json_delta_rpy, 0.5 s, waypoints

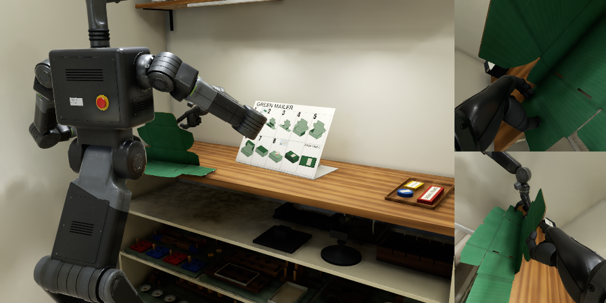R 421 -87 983, 8 15 -99, 37 92 16, 0, tips 38 83 86, 26 143 98, 6 40 64, -10 38 59, -22 37 54. L 490 263 837, 2 4 -100, -93 37 0, 51, tips 14 -13 124, 23 -81 125, 6 -76 125, -10 -41 59, -22 -41 54. Base. Camera -1188 -927 1367, 89 38 -25, 38 -92 -3

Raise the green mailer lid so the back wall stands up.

{"right": {"position": {"x": -71.3, "y": 8.1, "z": -28.6}, "rotation": {"roll": -4.7, "pitch": 2.4, "yaw": 5.9}, "thumb": {"thumb_x": -0.3, "thumb_y": -0.2, "thumb_z": -0.1}, "index": {"index_x": 1.1, "index_y": 1.7, "index_z": -1.4}, "middle": {"middle_x": 0.0, "middle_y": -0.5, "middle_z": 0.5}, "ring": {"ring_x": -0.2, "ring_y": -0.1, "ring_z": -0.2}, "little": {"little_x": 0.1, "little_y": -0.1, "little_z": 0.0}}, "left": {"position": {"x": -5.1, "y": 0.6, "z": -18.7}, "rotation": {"roll": 0.4, "pitch": 0.7, "yaw": 0.0}, "grip": 0.38, "thumb": {"thumb_x": 1.0, "thumb_y": -7.0, "thumb_z": 0.0}, "index": {"index_x": -0.1, "index_y": 1.3, "index_z": 0.4}, "middle": {"middle_x": 0.0, "middle_y": -1.0, "middle_z": 0.0}, "ring": {"ring_x": 0.0, "ring_y": -0.2, "ring_z": 1.2}, "little": {"little_x": 0.1, "little_y": 0.0, "little_z": 1.0}}, "base": {"forward": 0.2, "left": 0.2, "turn_left": 0.0}}
